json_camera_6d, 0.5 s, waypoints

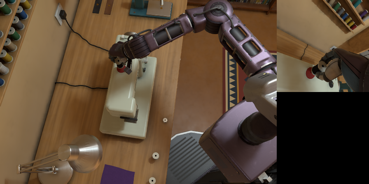R -76 -122 1015, 6 32 94, -87 -44 20, 23, tips 12 21 104, 20 57 106, 5 55 105, -9 36 47, -18 35 43. Camera 1253, -5 -33 -94
{"arm": {"position": [-0.076, -0.122, 1.015], "rotation": [-0.484, 0.836, -0.258, -0.874, -0.442, 0.204], "gripper": 0.023, "thumb": [0.012, 0.021, 0.104], "index": [0.020, 0.057, 0.106], "middle": [0.005, 0.055, 0.105], "ring": [-0.009, 0.036, 0.047], "little": [-0.018, 0.035, 0.043]}}

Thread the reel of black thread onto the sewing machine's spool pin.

{"arm": {"position": [-0.074, -0.117, 1.028], "rotation": [-0.484, 0.836, -0.258, -0.873, -0.443, 0.203], "gripper": 0.008, "thumb": [0.014, 0.033, 0.101], "index": [0.018, 0.047, 0.103], "middle": [0.005, 0.051, 0.103], "ring": [-0.009, 0.036, 0.046], "little": [-0.018, 0.035, 0.043]}}
